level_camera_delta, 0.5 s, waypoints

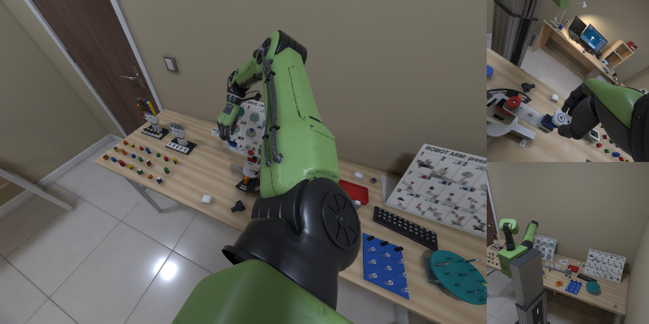R -63 469 541, -8 100 0, -49 -4 -87, 25, tips 15 22 125, 24 61 126, 7 63 125, -10 43 56. Base. Head -58 50. Camera 711, 0 77 64, 100 0 0

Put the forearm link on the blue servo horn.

R500509500500500500484t502512498i499492497m499495498r500500500 B500500500
